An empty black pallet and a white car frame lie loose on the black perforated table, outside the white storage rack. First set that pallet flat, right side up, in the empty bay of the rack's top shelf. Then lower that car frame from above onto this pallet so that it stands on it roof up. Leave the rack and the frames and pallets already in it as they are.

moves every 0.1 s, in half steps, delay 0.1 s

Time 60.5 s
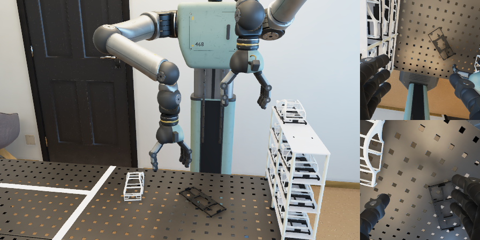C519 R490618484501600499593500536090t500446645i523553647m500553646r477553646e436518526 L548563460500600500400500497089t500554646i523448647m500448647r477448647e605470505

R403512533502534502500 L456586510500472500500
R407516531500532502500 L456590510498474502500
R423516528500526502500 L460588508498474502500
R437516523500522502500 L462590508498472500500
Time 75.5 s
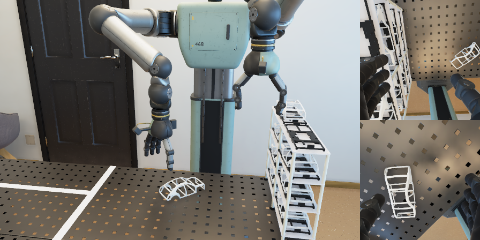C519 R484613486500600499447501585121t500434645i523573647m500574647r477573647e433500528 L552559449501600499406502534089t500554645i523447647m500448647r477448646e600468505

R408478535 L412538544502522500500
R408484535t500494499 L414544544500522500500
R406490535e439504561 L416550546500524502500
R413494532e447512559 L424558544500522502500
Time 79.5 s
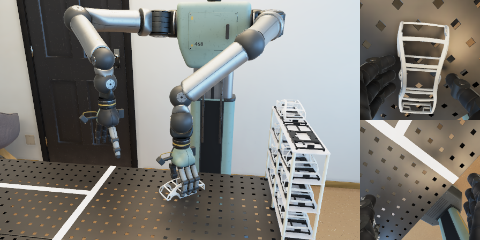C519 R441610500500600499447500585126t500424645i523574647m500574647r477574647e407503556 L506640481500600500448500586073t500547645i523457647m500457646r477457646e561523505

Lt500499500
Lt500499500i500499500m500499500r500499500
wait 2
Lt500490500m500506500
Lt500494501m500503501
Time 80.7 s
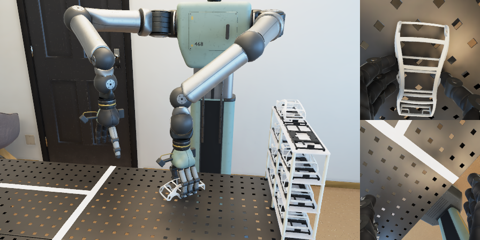C519 R441610501500600499447500585126t500424645i523574647m500574647r477574647e407503556 L505640481500600500448500586060t500537647i523457647m500460648r477457646e562523505

Lm500503501
hold
hold
Lm500506500
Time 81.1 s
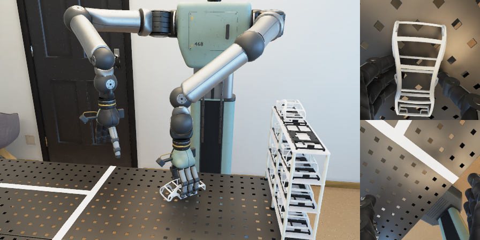C519 R441610501500600499447500585126t500424645i523574647m500574647r477574647e407503556 L505640481500600500448500586059t500534647i523457647m500457649r477457646e562523505

L502498502
L502486500
L504472498
L508454492500498500500
L509436488500494500500
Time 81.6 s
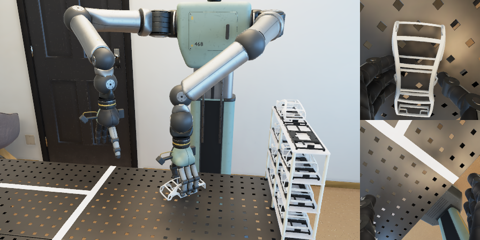C519 R441610500500600499447500585126t500424645i523574647m500574647r477574647e407503556 L506637480500600500448500585059t500534647i523457647m500457649r477457646e563519504

L513420477500484500500
L520410467500476500500
L526406459500472500500
L530404455500468500500
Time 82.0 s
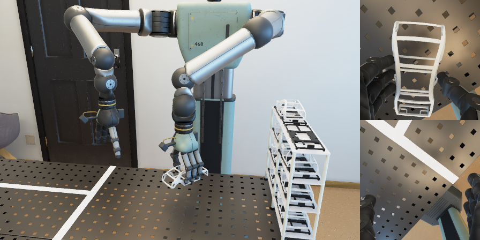C519 R441610501500600499447500585126t500424645i523574647m500574647r477574647e407503556 L509619473500600499437500578059t500534647i523457647m500457649r477457646e569507500

L534404452500468500500
L538406450502468500500
L542408450502468500500
L548410450500468500500
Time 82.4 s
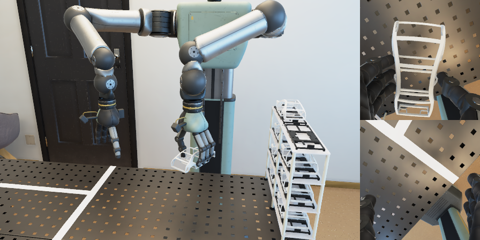C519 R441610500500600499447500585126t500424645i523574647m500574647r477574647e407503556 L516599462500600500420500560059t500534647i523457647m500457649r477457646e576496499

L552414453500470500500
L556416453500470500500e514456505
L562420453500468500500e512454507
L566424455500468500500e508458508
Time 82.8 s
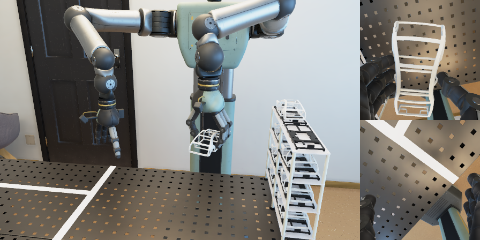C519 R441610500500600499447500585126t500424645i523574647m500574647r477574647e407503556 L527580451500600500408500540059t500534647i523457647m500457649r477457646e582486500

L574426454500468500500e516460509
L578432458502470500500
L586442462502480500500
L592452465500488500500
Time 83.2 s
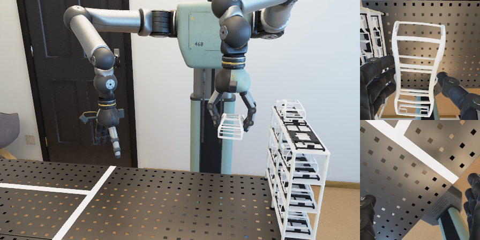C519 R441610501500600499447500585126t500424645i523574647m500574647r477574647e407503556 L543565441499600500402499517059t500534647i523457647m500457649r477457646e588478501

L603464469e536476506
L605478475
L603490481
R502498502 L599502485
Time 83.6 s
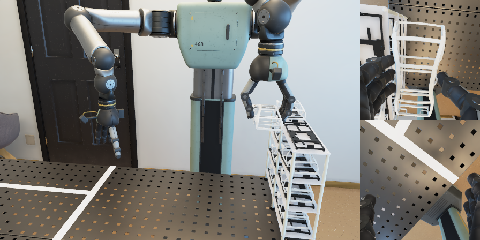C519 R441610501500600499447500585126t500424645i523574647m500574647r477574647e407503556 L564558433499600500401499514059t500534647i523457647m500457649r477457646e598474503

L586512492
L566516495
L546514500
L532512502
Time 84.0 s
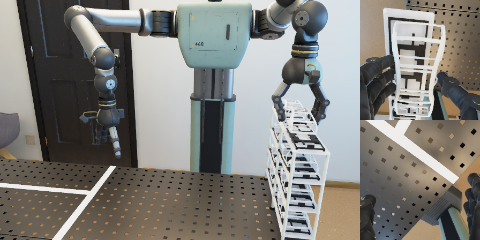C519 R442610500500600499447500585126t500424645i523574647m500574647r477574647e407503556 L581561431500600500401499514059t500534647i523457647m500457649r477457646e607475503

hold
L504500504
hold
hold
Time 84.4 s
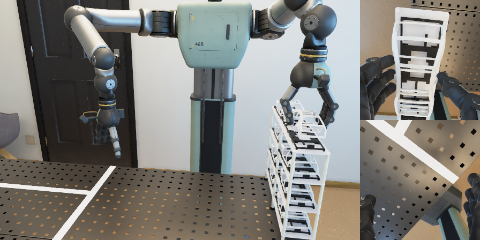C519 R441610500500600499447500585126t500424645i523574647m500574647r477574647e407503556 L583562431500600500401500514059t500534647i523457647m500457649r477457646e609475503

hold
hold
L502500504
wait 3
L502506502498500502500
L502512500496502502500
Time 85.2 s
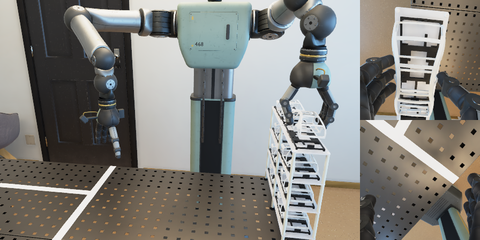C519 R441610500500600499447500585126t500424645i523574647m500574647r477574647e407503556 L583563431499600500401499514059t500534647i523457647m500457649r477457646e609475503

L502514502
L504512502
L504510502498500500500
L502506504
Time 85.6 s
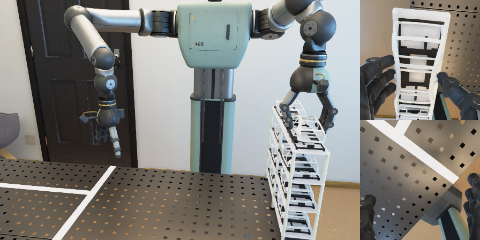C519 R441610500500600499447500585126t500424645i523574647m500574647r477574647e407503556 L584566430499600498401499515059t500534647i523457647m500457649r477457646e611476502

L500502504
L498500504
hold
L498500504
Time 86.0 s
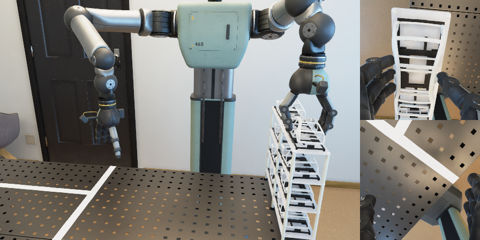C519 R441610500500600499447500585126t500424645i523574647m500574647r477574647e407503556 L583566431499600498401499515059t500534647i523457647m500457649r477457646e611477502

L498500502500500496500
L498502502498500494500
L498502504498500496500
L500502504500500498500
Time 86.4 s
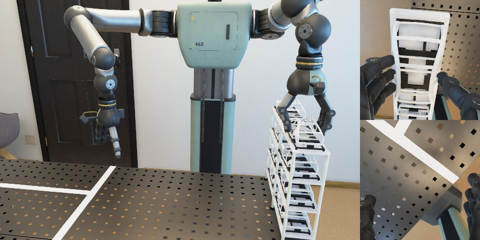C519 R441610500500600499447500585126t500424645i523574647m500574647r477574647e407503556 L582567431502600497401502515059t500534647i523457647m500457649r477457646e610477502

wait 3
L502498504t500497500m500505500
Lt500499500m500502500
Lt500501500m500499500
Li500499500r500499500
Lt500501500i500498500m500499500r500498500
L502496504t500501500m500499500
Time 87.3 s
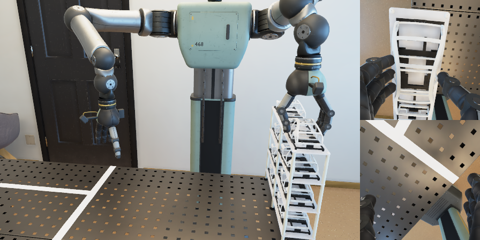C519 R441610500500600499447500585126t500424645i523574647m500574647r477574647e407503556 L582567431502600498401503515062t500535648i523456647m500455649r477457646e609477502

L502488504t500504499i500496500m500497500r500496500
L502478504t500507499i500493500m500492500r500493500
L502464506t500511498i500490500m500487499r500490500
L503450512t500515498i500489500m500484498r500489500
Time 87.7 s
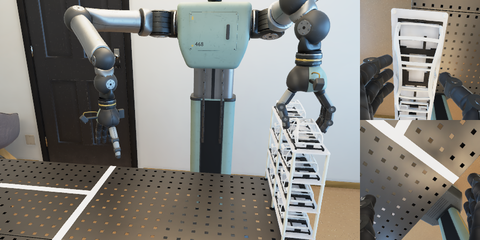C519 R441610500500600499447500585126t500424645i523574647m500574647r477574647e407503556 L582563431502600497401503515074t500540647i523450647m500448649r477450647e609474503

L503438522t500516498i500488500m500484498r500489500
L505430530t500515499i500488500m500485498r500488500
L508436538t500514499i500488500m500488499r500488500
L508448542t500514500i500490500m500492499r500490500
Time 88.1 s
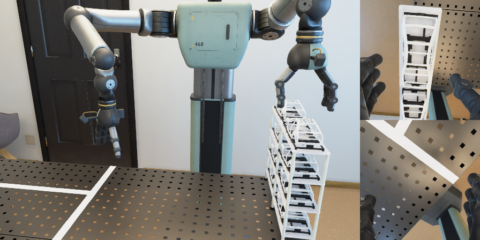C519 R441610501500600499447500585126t500424645i523574647m500574647r477574647e407503556 L583549436502600497401503515109t500556645i523435647m500430647r477436647e613466508

L506462538t500513500i500492500r500493501
L505476528t500513500i500494500r500494500
L503488514t500509500r500496500
L502496506t500506500
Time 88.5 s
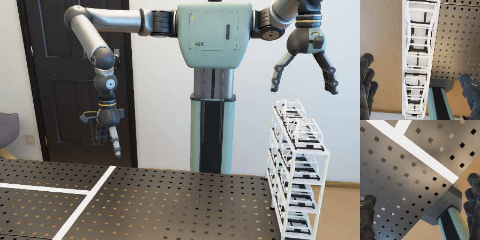C519 R441610501500600499447500585126t500424645i523574647m500574647r477574647e407503556 L584543442502600497401502515126t500571645i523426647m500426646r477427647e617461511

Lt500505500
hold
hold
hold
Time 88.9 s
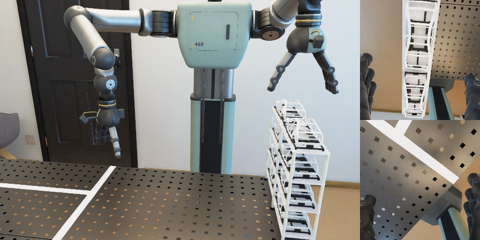C519 R441610500500600499447500585126t500424645i523574647m500574647r477574647e407503556 L584543442502600498401503515126t500576645i523426647m500426646r477426647e617461511

hold
hold
hold
hold
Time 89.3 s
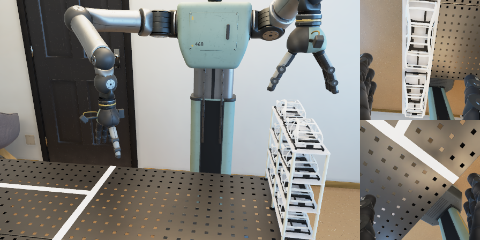C519 R441610500500600499447500585126t500424645i523574647m500574647r477574647e407503556 L584543442502600498401502515126t500576645i523426647m500426646r477426647e617461511

hold
hold
hold
hold
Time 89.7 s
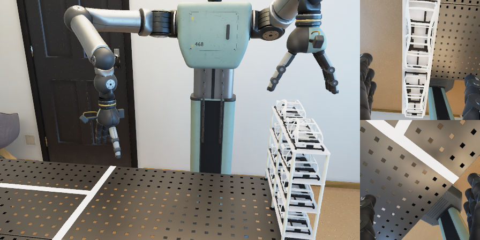C519 R441610500500600499447500585126t500424645i523574647m500574647r477574647e407503556 L584543442502600498401503515126t500576645i523426647m500426646r477426647e617461511

done
